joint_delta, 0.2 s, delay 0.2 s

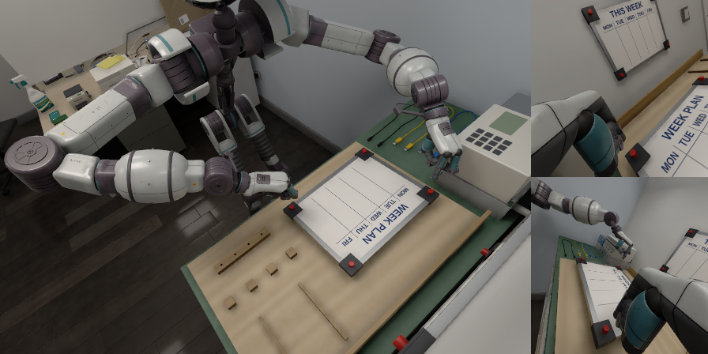R joints 128 72 -124 133 68 -21 21, 545 -153 134, 8 26 -96, 63 74 25, 0, tips 29 55 100, 26 61 154, 8 55 93. L joints 70 54 -46 105 55 -51 23, 801 237 138, 20 -19 -96, -91 33 -26, 0, tips 30 -55 100, 26 -60 154, 8 -54 93. Torso joints 471. Base. Camera 1022 -424 891, -59 27 -76, 59 79 -18

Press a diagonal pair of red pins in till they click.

R501500500500501499500500t500500500i500499500m500499500 L421440627500474432440500t500500500i500501500m500500500 B500500500
